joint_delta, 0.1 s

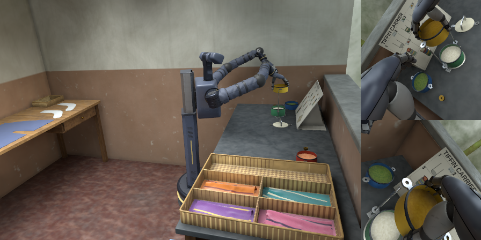R joints 107 -4 -89 65 66 -79 65, 625 128 1013, 11 -1 -99, 99 12 10, 96, tips 16 -7 124, 21 107 122, 4 109 125, -13 107 122, -28 104 102. L joints 112 55 -86 68 117 -86 -36, 584 337 1072, -1 -1 -100, -57 82 0, 96, tips 15 28 114, 21 -121 114, 4 -122 115, -13 -122 111, -29 -118 91. Torso joints 558. Base. Camera -106 -2141 1630, -4 94 -34, 100 1 -8

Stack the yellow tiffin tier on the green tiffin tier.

R502502501517498492512490t494518501i498492502m502481502r503484503l500501499 L500500500501500500501500t500500500i500500500m500500500r500500500 B500500500
